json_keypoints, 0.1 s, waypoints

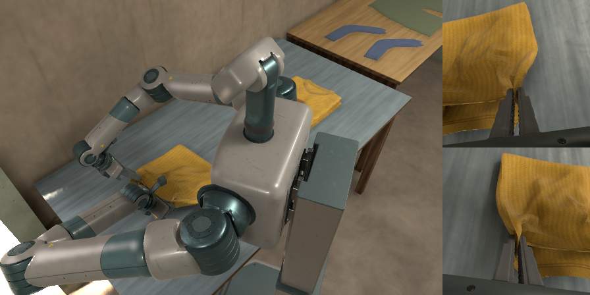R 578 -122 75, -31 -43 -85, -89 43 11, 7. L 388 -48 75, -7 -52 -85, -94 31 -11, 7. Base. Camera -105 562 1185, 28 -62 -73, -92 -38 -3
{"right": {"points": [614.9, -70.5, 176.8, 589.9, -127.9, 73.5, 565.6, -116.2, 76.4]}, "left": {"points": [397.2, 14.7, 177.2, 375.4, -43.3, 73.5, 401.2, -51.8, 76.5]}, "base": [0.0, 0.0, 0.000]}

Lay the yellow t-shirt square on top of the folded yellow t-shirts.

{"right": {"points": [608.6, -87.0, 194.5, 586.6, -136.4, 86.6, 563.5, -125.5, 89.3]}, "left": {"points": [390.3, -0.6, 196.2, 372.6, -50.7, 87.8, 395.7, -58.7, 90.5]}, "base": [0.0, 0.1, 0.000]}
